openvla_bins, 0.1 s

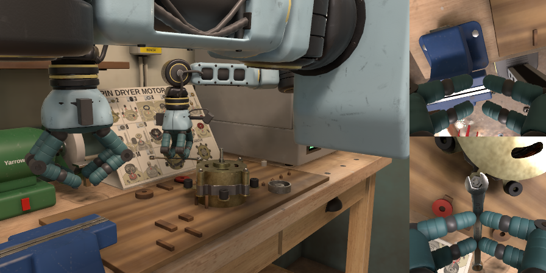R -67 64 921, 1 98 18, -18 18 -97, 3, tips 19 -9 108, 19 10 109, -19 8 109, -19 -9 109. L -164 69 490, 0 98 18, 84 -10 53, 10, tips 19 13 109, 19 -13 109, -19 -13 109, -19 13 109. Base. Camera 318, 0 -98 -18

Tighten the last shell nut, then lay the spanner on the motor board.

128 128 129 128 131 130 0 128 128 128 128 128 128 128 128 128 128 128 128 128 128 128 128 128 128 22 128 128 128 128 128 128 128 128 128 128 128 128 128 128 128
